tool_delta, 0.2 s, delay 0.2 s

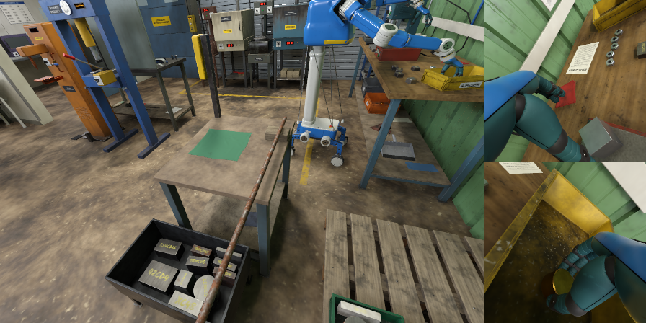R 1243 471 1310, 0 100 0, 95 0 -30, 37, tips 14 20 124, 21 71 125, 5 72 126. L 1424 248 1976, 0 100 -1, -53 1 85, 96, tips 15 12 123, 21 -106 124, 4 -106 125. Base. Camera 1364, -5 61 79, 100 8 0

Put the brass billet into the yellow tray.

R500500502500500500485t502510499i500494499m500497499 L494505534499499500500 B500500500
